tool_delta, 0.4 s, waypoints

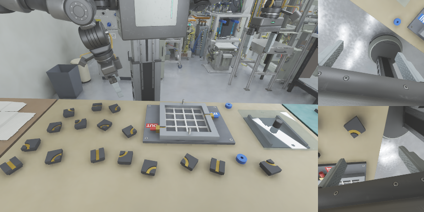R -162 306 579, 22 96 17, -29 -11 95, 110. L 418 173 674, 0 100 0, -94 0 -33, 110. Base. Camera 1265, 1 57 82, 100 -2 0

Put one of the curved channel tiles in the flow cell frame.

R523482472507531464500 L499500501500500500500 B500500500
